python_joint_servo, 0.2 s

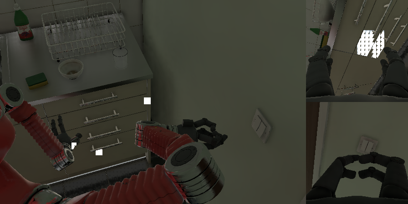R joints -33 132 20 130 38 -105 22, 481 -500 497, 49 -86 -14, 79 51 -34, 0, tips 0 0 147, 18 11 109, -18 11 108, -18 -11 108. L joints 75 12 -139 92 -157 100 -2, 522 218 72, 74 56 -37, -2 -54 -84, 126, tips 18 74 146, 18 -74 147, -18 -74 147, -18 74 147. Torso joints 535. Camera -183 -583 1329, 61 30 -73, 44 -90 0
right.servo_j([-0.583, 2.301, 0.350, 2.272, 0.655, -1.826, 0.377])
right.gripper.move(0.000)
right.move_thumb(0.000, 0.000, 0.147)
right.move_index(0.018, 0.011, 0.109)
right.move_middle(-0.018, 0.011, 0.108)
right.move_ring(-0.018, -0.011, 0.108)
left.servo_j([1.303, 0.207, -2.417, 1.606, -2.744, 1.741, -0.043])
left.gripper.move(0.126)
left.move_thumb(0.018, 0.074, 0.146)
left.move_index(0.018, -0.074, 0.147)
left.move_middle(-0.018, -0.074, 0.147)
left.move_ring(-0.018, 0.074, 0.147)
torso.move(0.535)

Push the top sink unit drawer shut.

right.move_thumb(0.000, 0.000, 0.146)
right.move_index(0.018, 0.011, 0.108)
left.servo_j([1.306, 0.204, -2.414, 1.617, -2.740, 1.755, -0.042])
left.move_index(0.018, -0.074, 0.146)
left.move_middle(-0.018, -0.074, 0.146)
